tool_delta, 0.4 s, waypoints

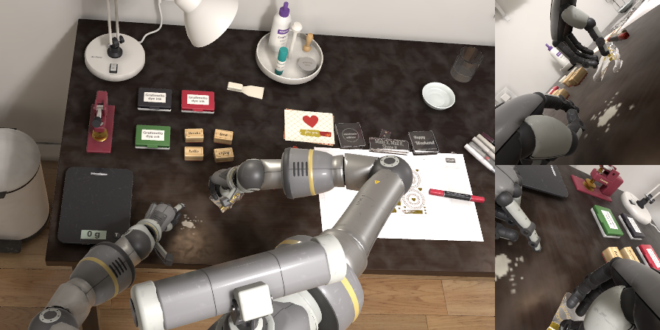R 125 1557 955, 8 99 -11, -65 13 75, 12, tips 13 27 104, 18 52 105, 3 52 105, -11 53 102, -23 54 92. L 2 1597 900, 14 93 35, -39 37 -84, 0, tips 27 -65 80, 24 -92 102, 5 -33 54, -8 -32 50, -18 -32 46. Camera 2360, 10 82 56, 99 -12 0

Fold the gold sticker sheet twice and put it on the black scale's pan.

R500501517500500500502t500499500i500501500m500500500r500501500l500501500 L500500500t500500500i500500500m499500500r500500500l500501501
